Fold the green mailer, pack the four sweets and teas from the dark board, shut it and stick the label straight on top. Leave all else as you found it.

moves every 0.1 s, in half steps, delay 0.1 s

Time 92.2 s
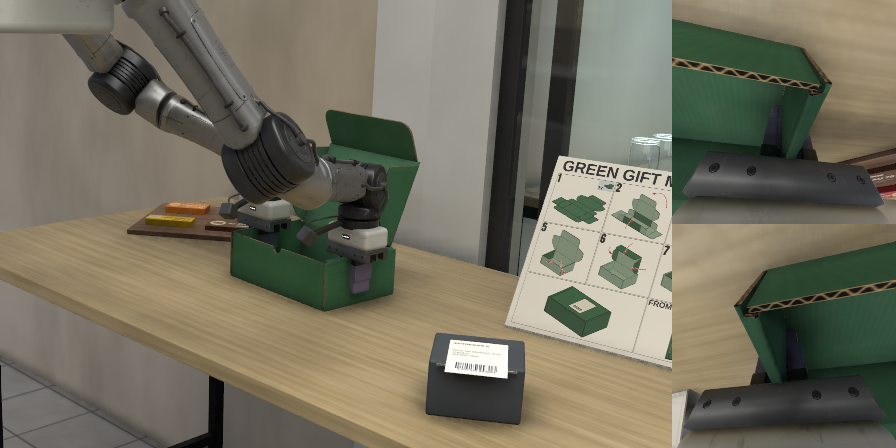C514 R517630655500600500431500573010e482562584 L474630699499600501431499573010e404553726

R492532494
L493532497500500500500
hold
hold
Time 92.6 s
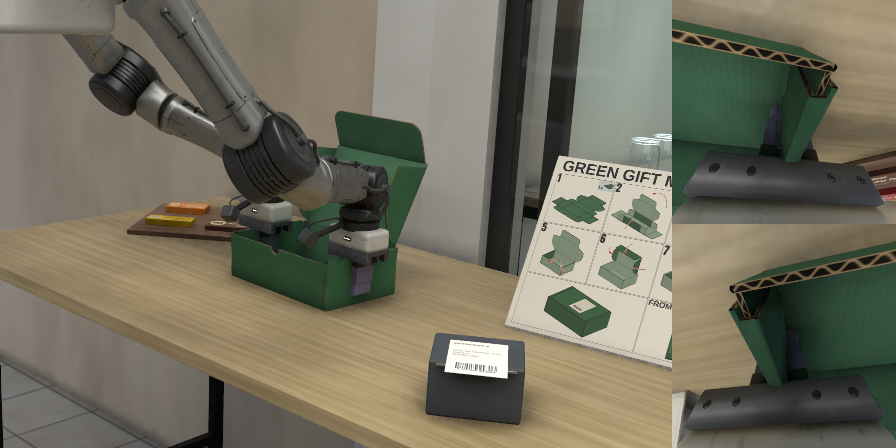C514 R517630655500600500431500573010e482562584 L475630699500600500431500573010e404553726

hold
hold
hold
hold
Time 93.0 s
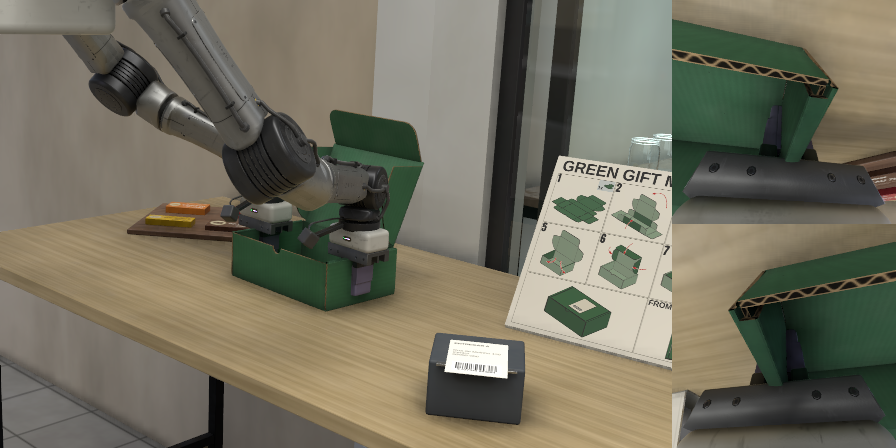C514 R517630655501600500431500573010e482562584 L475630699500600500431500573010e404553726

L493532497
R492532494 L493534497
hold
hold
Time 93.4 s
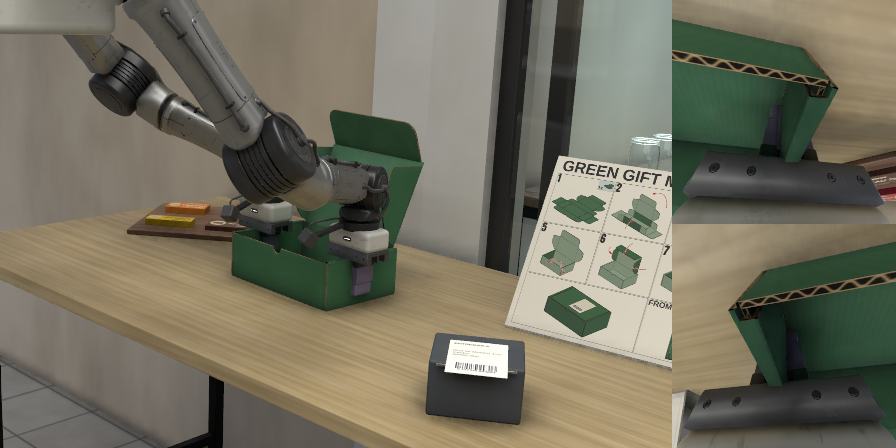C514 R517630655501600500431500573010e482562584 L475630699500600500431500573010e404553726

hold
hold
R492532494500500500510 L491534496499500502510
hold
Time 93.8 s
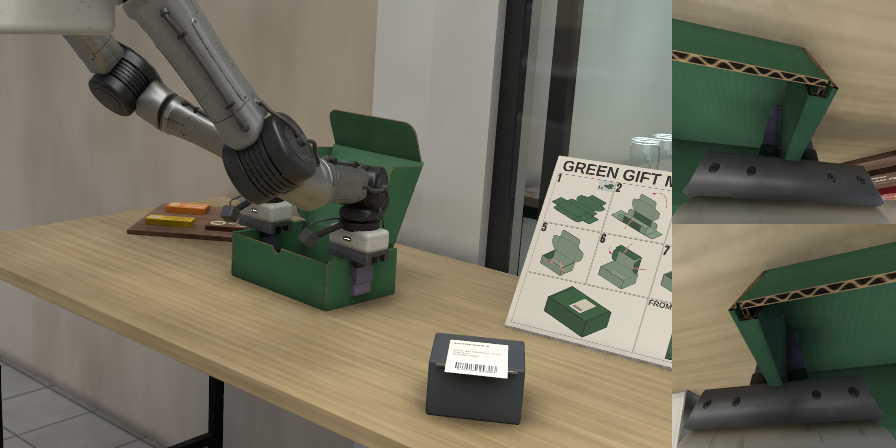C514 R517630655501600500431500573010e482562584 L475630699500600500431500573010e404553726

hold
hold
L491536496
hold
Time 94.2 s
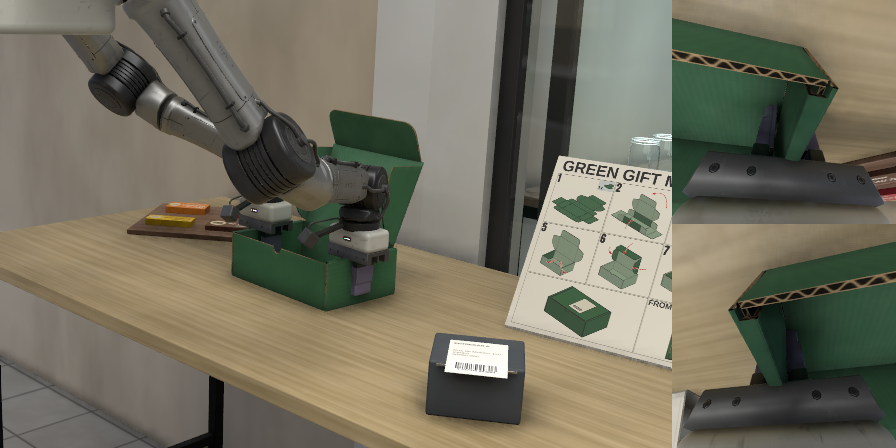C514 R517630655501600500431500573010e482562584 L475630699501600500431501573020e403554726

L491536496501500503500
hold
hold
hold
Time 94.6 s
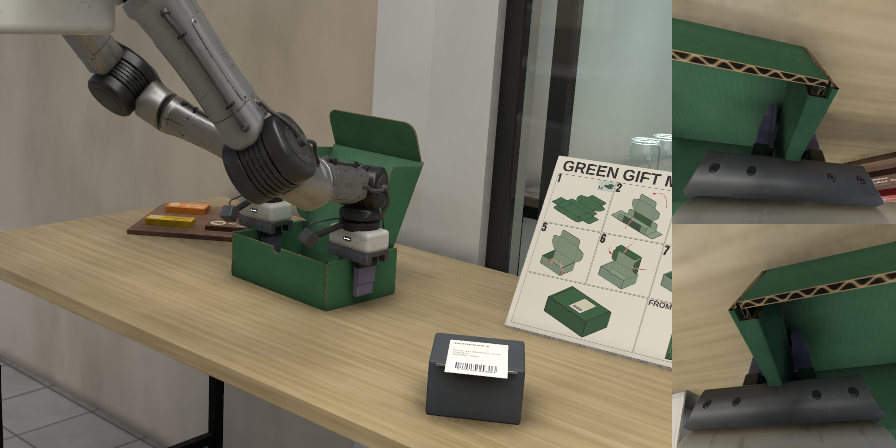C514 R517630655501600500431500573020e482562584 L475630699502600500431501573020e403554726

hold
R493534492
hold
hold
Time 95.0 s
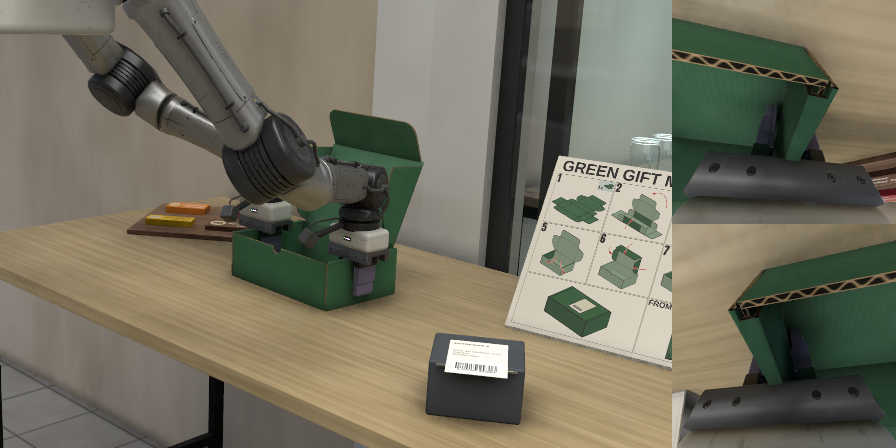C514 R517630655501600501431500573020e482562584 L475630699502600500431501573020e403554726

R493490492 L490490498
R491446491 L487446494e496480529
R486410487e522484462 L486410487
R488400483 L486400487
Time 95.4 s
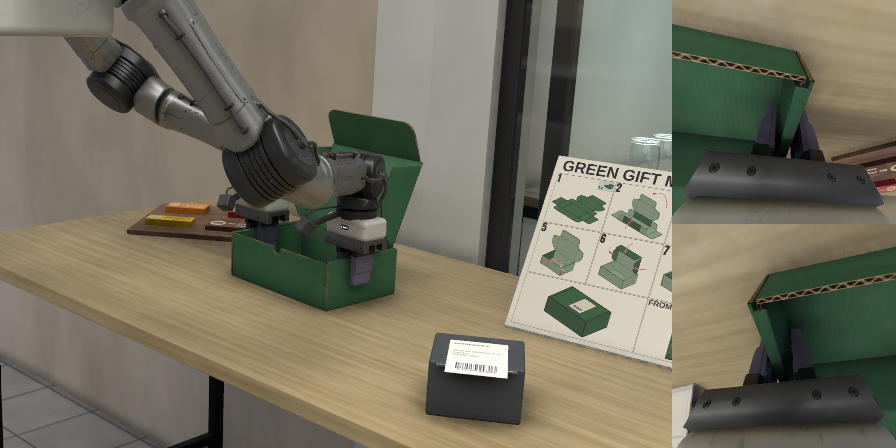C514 R515623654500600500431500573020e483562581 L473623698500600500431500573020e402552729

R487422481 L483422484
R483452484 L482450485
R489476491 L488476492
hold
